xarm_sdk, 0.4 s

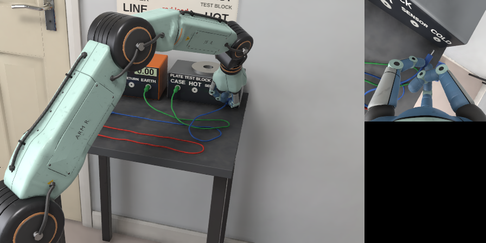R 671 -130 858, 46 15 -88, 30 -95 -1, 12, tips 0 -9 140, -18 -10 95, -4 12 144. Camera -393 -497 1366, 80 38 -47, 46 -89 6
arm.set_servo_cartesian([671.0, -129.8, 857.7, -179.6, -28.7, 17.2])
arm.set_gripper_position(72)
arm.move_thumb(0.0, -9.1, 139.8)
arm.move_index(-17.8, -10.1, 95.0)
arm.move_middle(-4.3, 11.6, 144.3)

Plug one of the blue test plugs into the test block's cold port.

arm.set_servo_cartesian([683.4, -127.2, 855.5, -179.9, -29.2, 17.4])
arm.set_gripper_position(0)
arm.move_thumb(0.0, 4.4, 130.9)
arm.move_index(-17.8, -10.0, 95.6)
arm.move_middle(-0.1, -8.7, 136.5)
